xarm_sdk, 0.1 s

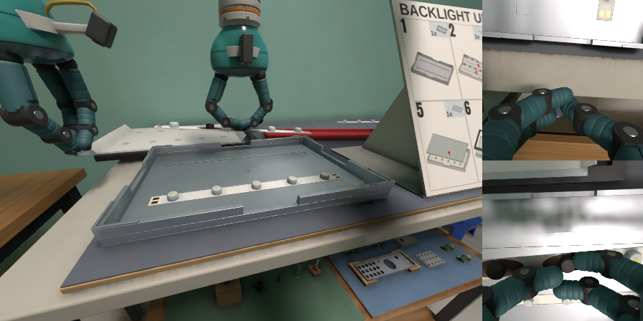R 475 -93 901, -1 -1 -100, -1 -100 1, 0, tips 0 -8 130, 12 17 133, -12 -1 128. L 434 139 912, 0 -1 -100, -100 0 0, 0, tips 0 7 145, 12 1 144, -12 -13 146. Base. Head -14 26. Camera 190 -22 979, 87 -22 -44, -25 -97 0
right.set_servo_cartesian([475.4, -93.3, 901.2, 179.7, 0.5, -0.3])
right.set_gripper_position(0)
right.move_thumb(0.0, -8.4, 129.8)
right.move_index(11.5, 16.6, 132.7)
right.move_middle(-11.5, -1.0, 128.3)
left.set_servo_cartesian([433.6, 139.2, 912.2, 180.0, -0.4, -90.1])
left.set_gripper_position(0)
left.move_thumb(0.0, 6.7, 144.8)
left.move_index(11.5, 1.1, 144.2)
left.move_middle(-11.5, -12.6, 146.3)
base.move(0.0, 0.0, 0.0)
head.move(-14.2, 25.9)

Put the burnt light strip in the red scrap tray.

right.set_servo_cartesian([474.9, -93.9, 901.6, 179.7, 0.4, -0.3])
right.set_gripper_position(1)
right.move_thumb(0.0, 2.0, 121.9)
right.move_index(11.5, 0.6, 123.7)
right.move_middle(-11.5, -5.2, 125.4)
left.set_servo_cartesian([433.1, 138.7, 912.6, 180.0, -0.4, -90.1])
left.set_gripper_position(4)
left.move_thumb(0.0, -6.6, 138.3)
left.move_index(11.5, 9.2, 140.0)
left.move_middle(-11.5, 2.9, 139.4)
base.move(-4.7, -11.6, 1.1)
